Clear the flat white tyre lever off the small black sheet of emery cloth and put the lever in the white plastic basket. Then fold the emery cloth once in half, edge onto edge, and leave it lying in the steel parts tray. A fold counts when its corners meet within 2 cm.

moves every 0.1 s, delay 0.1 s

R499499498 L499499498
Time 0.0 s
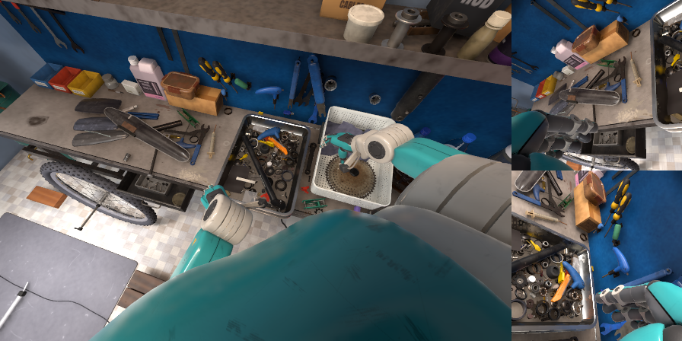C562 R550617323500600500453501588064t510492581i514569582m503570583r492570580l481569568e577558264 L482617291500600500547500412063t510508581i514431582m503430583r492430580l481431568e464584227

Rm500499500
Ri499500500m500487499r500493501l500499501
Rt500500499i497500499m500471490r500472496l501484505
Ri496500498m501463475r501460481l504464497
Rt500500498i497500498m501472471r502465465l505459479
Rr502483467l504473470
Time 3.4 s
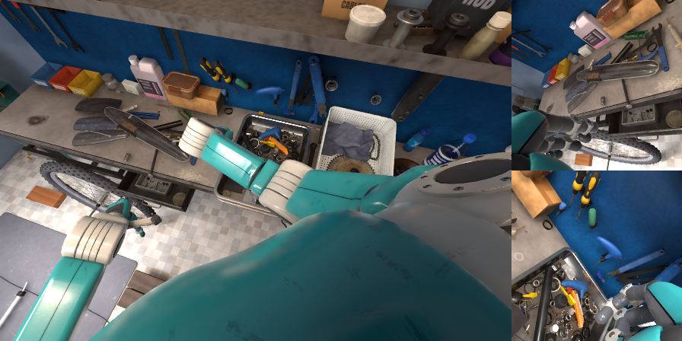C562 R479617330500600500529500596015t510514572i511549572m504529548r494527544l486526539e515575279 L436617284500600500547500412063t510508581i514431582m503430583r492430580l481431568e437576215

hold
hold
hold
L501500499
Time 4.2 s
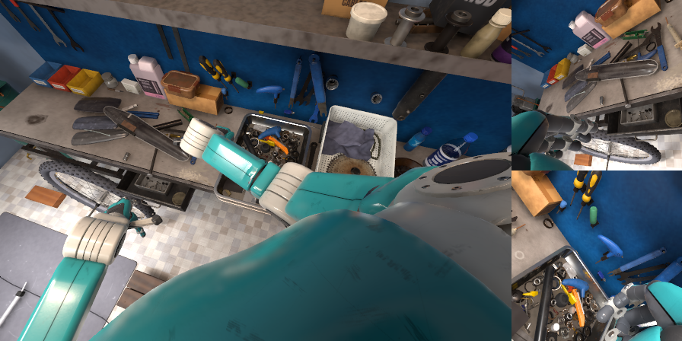C562 R479617330500600500529500596017t510512572i510550573m504529549r494526544l486526539e515576278 L436617284500600500547500412063t510508581i514431582m503430583r492430580l481431568e438577214

R501521499e496520498 L502521499e505524501
R501525499e495520499 L501525499e506525502
R502526499e495520499 L501526499e505524502
R502523499e497520499 L501522499e503523502
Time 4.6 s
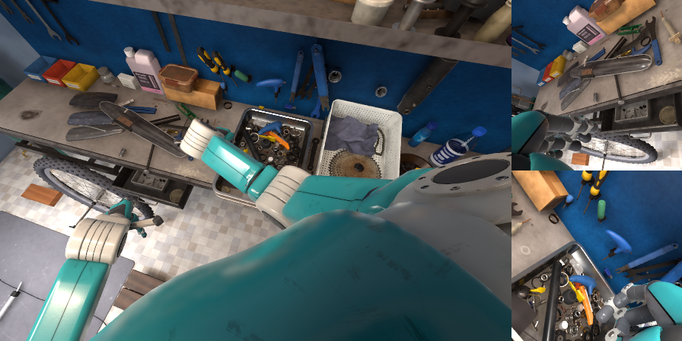C562 R479619330500600500529500596017t510512572i510550573m504529549r494526544l486526539e514575277 L436618284500600500547500412063t510508581i514431582m503430583r492430580l481431568e440577214

R502520499e497520500 L502520499e502522502
R501519499e497520500 L502520499e502522502
R501520499e497520500 L501521500e503523502
R501519499e498520500 L501519500e502523502
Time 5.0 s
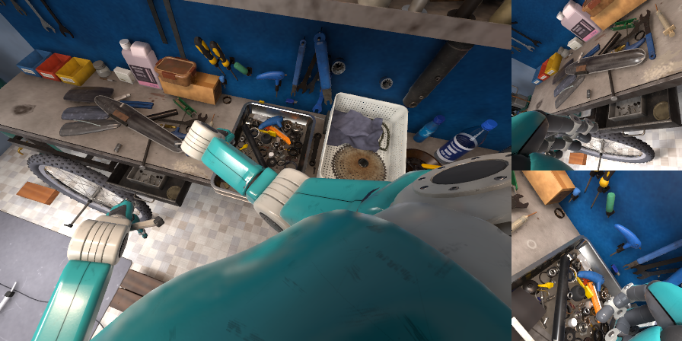C562 R479619330500600500529500596017t510512572i510550573m504529549r494526544l486526539e514575276 L436619284500600500547500412063t510508581i514431582m503430583r492430580l481431568e441578214

R502520499e498520500 L501520499e502522502
R502519499e498520500 L502520499e502521501
R502520499e498519501 L502520499e502521502
R501519499e498519501 L501519499e501521502
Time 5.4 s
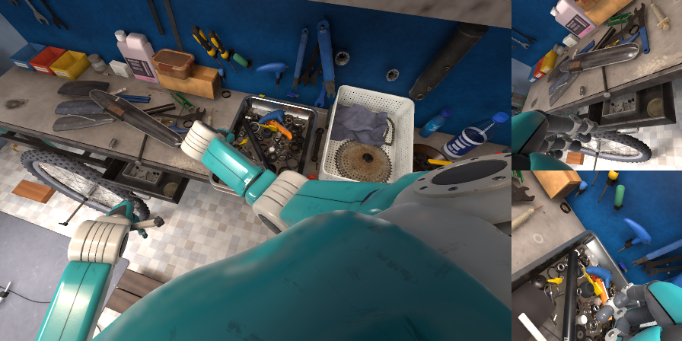C562 R479619330500600500529500596017t510512572i510550573m504529549r494526544l486526539e513575275 L437619284500600500547500412063t510508581i514431582m503430583r492430580l481431568e443579214

R501520499e497520500 L501519499e502522502
R501520499e497520500 L501520499e502522502
R502520499e498520500 L501520499e502522502
R502519499e498520500 L501519500e502522502
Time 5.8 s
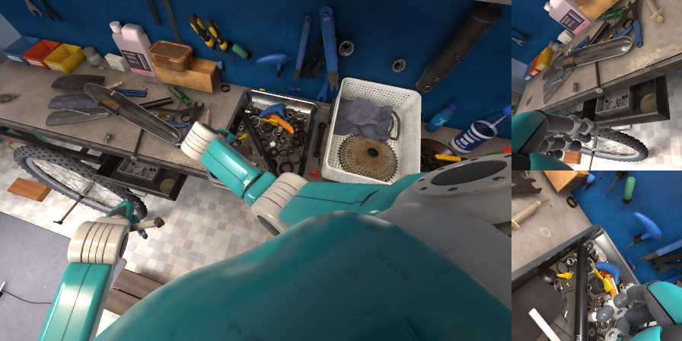C562 R480619329500600500529500596017t510512572i510550573m504529549r494526544l486526539e513577274 L437619283500600500547500412063t510508581i514431582m503430583r492430580l481431568e444580213

R501519499e497520500 L501519500e502522502
R501520499e497520500 L501521499e502522502
R502520499e497520500 L502521499e502522502
R502519499e498520500 L502519499e502522502
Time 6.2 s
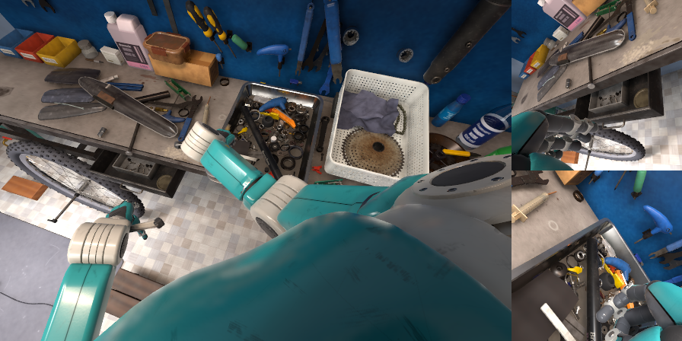C562 R480619329500600500528500596017t510512572i510550573m504529549r494526544l486526539e512576273 L437619283500600500547500412063t510508581i514431582m503430583r492430580l481431568e445579213

R501517499e497520500 L501517499e502522502
R501514499e497520499 L501514499e502522502
R501510499e497514499 L501509499e502516502
Re497506500 L501504500e502508502
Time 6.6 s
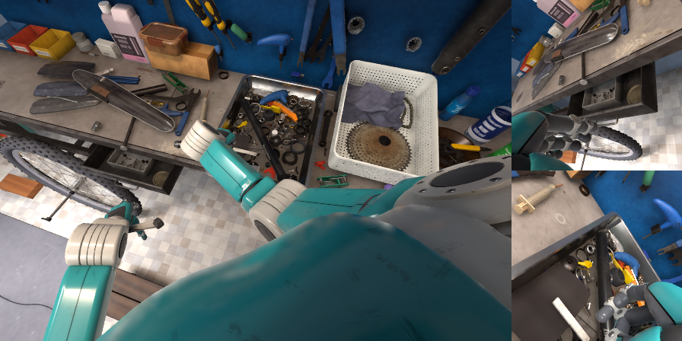C562 R480617329500600500529500596017t510512572i510550573m504529549r494526544l486526539e512576272 L437617282500600500547500412063t510508581i514431582m503430583r492430580l481431568e446580212

Le502502502
hold
hold
hold
hold
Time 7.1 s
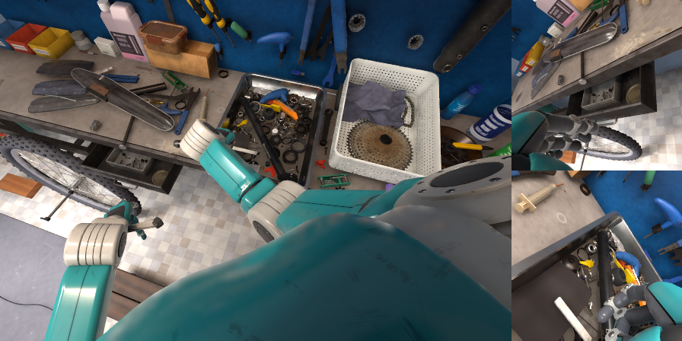C562 R480617329500600500529500596017t510512572i510550573m504529549r494526544l486526539e511577271 L437617283500600500547500412063t510508581i514431582m503430583r492430580l481431568e447581213

Re509499512
Re516497520
Re516495522
Re514493522
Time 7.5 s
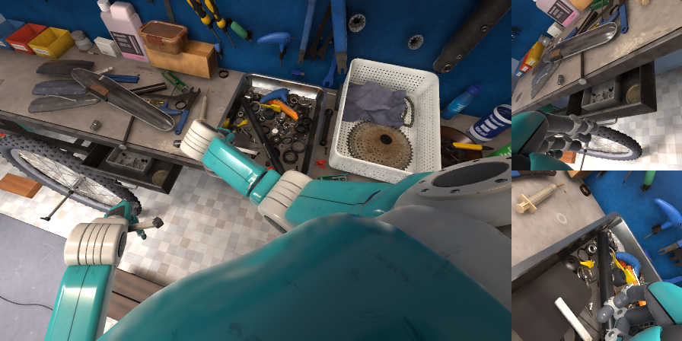C562 R480617329500600500528500596017t510512572i510550573m504529549r494526544l486526539e515577275 L437617283500600500547500412063t510508581i514431582m503430583r492430580l481431568e447581213

Re512491522
Re509488521
Re507486521
Re505484520
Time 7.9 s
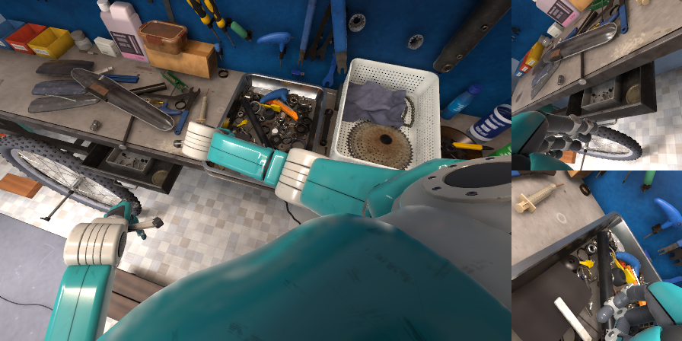C562 R480617329500600500528500596017t510512572i510550573m504529549r494526544l486526539e521573284 L437617283500600500547500412063t510508581i514431582m503430583r492430580l481431568e447581213

Re502483519
Re500482517
Re498482516
Re496481515
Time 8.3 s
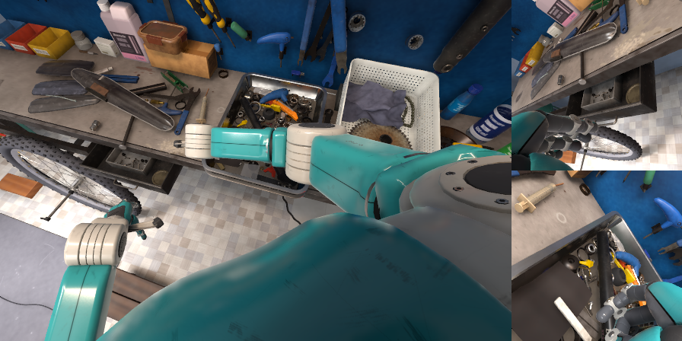C562 R480617329500600500529500596017t510512572i510550573m504529549r494526544l486526539e523567292 L437617283500600500547500412063t510508581i514431582m503430583r492430580l481431568e447581212

Re494480513
Re492479511
Re490479509
Re489480507
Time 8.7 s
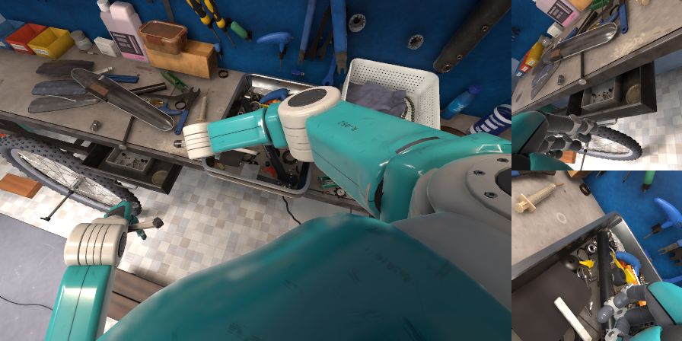C562 R480617329500600500529500596017t510512572i510550573m504529549r494526544l486526539e521558298 L437617283500600500547500412063t510508581i514431582m503430583r492430580l481431568e447581212

Re486480506
Re485481503
R502499499
hold
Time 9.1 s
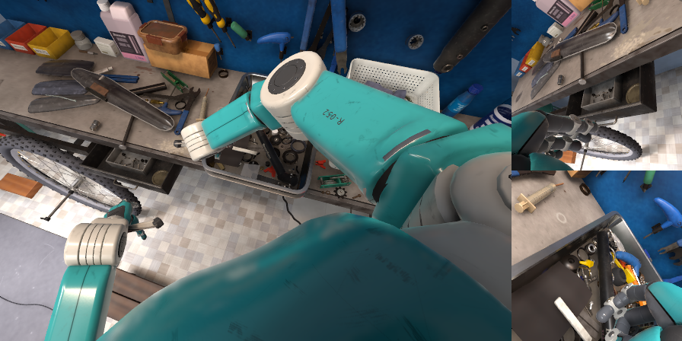C562 R480617329500600500528500596017t510512572i510550573m504529549r494526544l486526539e516550300 L437617283500600500547500412063t510508581i514431582m503430583r492430580l481431568e447582212

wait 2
L501499499
hold
Re498500501 Le498504502
L501499499
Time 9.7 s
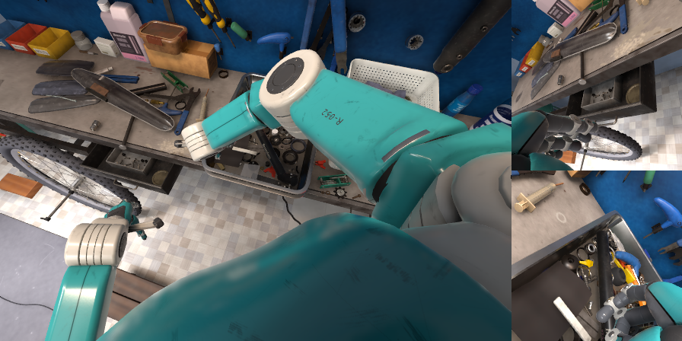C562 R480617329500600500528500596017t510512572i510550573m504529549r494526544l486526539e516549301 L437617282500600500547500412063t510508581i514431582m503430583r492430580l481431568e447581212

Re501502503 Le498508502
R501498499e502503504 Le497510502
Re502504504 L501499499e497512503
Re503504504 Le497512503
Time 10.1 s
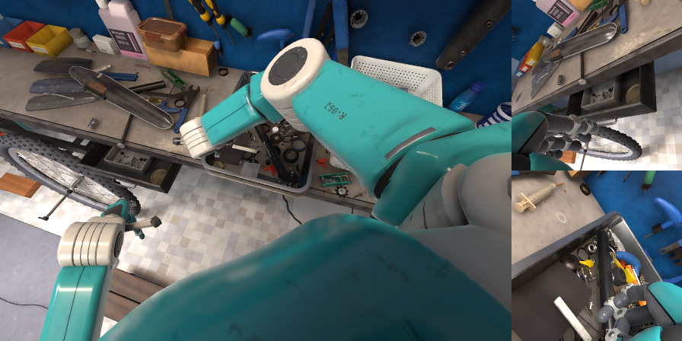C562 R480614328500600500528500596017t510512572i510550573m504529549r494526544l486526539e516546302 L437613282500600500547500412063t510508581i514431582m503430583r492430580l481431568e446581212

Re503505504 Le496513504
Re503506504 Le495515504
Re504506504 Le495516505
Re504507504 L500498499e495517506
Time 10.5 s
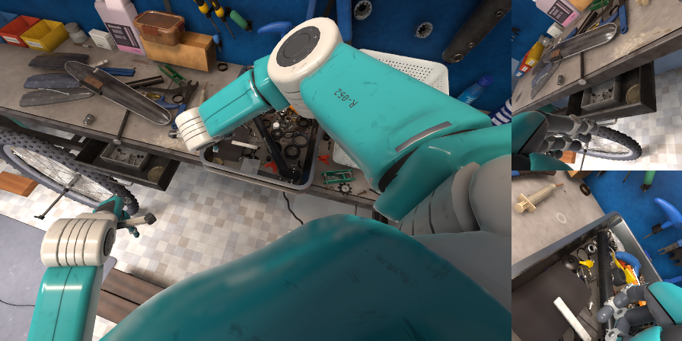C562 R480607328500600500528500596017t510512572i510550573m504529549r494526544l486526539e518541303 L437607282500600500547500412063t510508581i514431582m503430583r492430580l481431568e445581213

Re504507504 Le495518507
Re504508504 Le495519508
Re504508504 Le495519509
Re504508503 Le494519510
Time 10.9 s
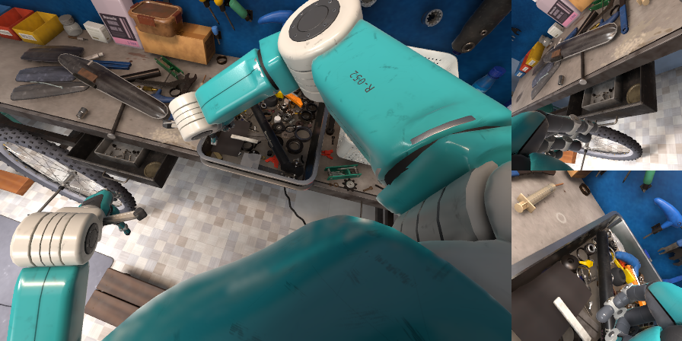C562 R480599327500600500528500596017t510512572i510550573m504529549r494526544l486526539e521536305 L438599281500600500547500412063t510508581i514431582m503430583r492430580l481431568e443580214

Re504509503 Le494519511
Re504510503 Le494519512
Re503510502 Le494518513
Re503510502 Le494517514
